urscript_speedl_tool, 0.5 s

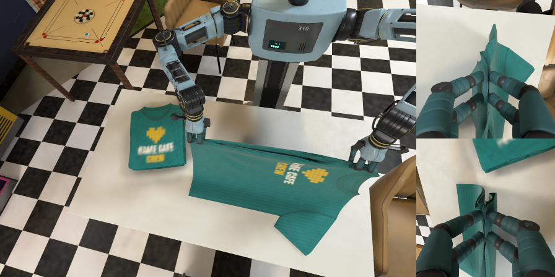R -117 809 374, -4 98 -20, 21 20 96, 1, tips 18 -10 129, 19 7 128, -19 8 129, -19 -9 129. L 446 808 250, -4 98 -20, -21 -21 -96, 2, tips 19 10 129, 19 -8 129, -19 -9 129, -19 10 129. Base. Camera 1064, -9 91 42, 100 10 0

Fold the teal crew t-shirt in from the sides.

speedl(in_tool([0.001, 0.002, 0.004, 0.01, 0.00, 0.00]), a=5) # right
rq_move(255) # right
set_thumb([0.000, 0.000, 0.000]) # right
set_index([0.000, 0.000, 0.000]) # right
set_middle([0.000, 0.000, 0.000]) # right
set_ring([0.000, 0.000, 0.000]) # right
speedl(in_tool([0.001, -0.002, 0.005, -0.01, 0.00, 0.00]), a=5) # left
rq_move(255) # left
set_thumb([0.000, 0.000, 0.000]) # left
set_index([0.000, 0.000, 0.000]) # left
set_middle([0.000, 0.000, 0.000]) # left
set_ring([0.000, 0.000, 0.000]) # left
set_base([0.000, 0.000, 0.000])
